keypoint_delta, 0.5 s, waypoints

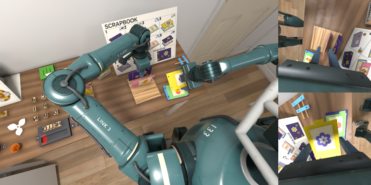R 242 591 312, -15 93 32, 32 36 -88, 93. L 28 558 326, 6 99 -14, -38 15 91, 26. Base. Camera 1596, 4 93 36, 100 -4 0

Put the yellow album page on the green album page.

R509570528543551429524478434 L489543475488496537486511535 B501500499
